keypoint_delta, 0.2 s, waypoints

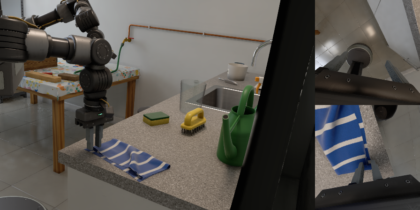R -161 411 834, 0 100 0, -63 0 -77, 22. L -256 338 1287, 0 100 0, 29 0 -96, 110. Camera 437, 3 30 95, 100 -9 0

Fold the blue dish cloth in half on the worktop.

R499509500501501500501501500 L500500500
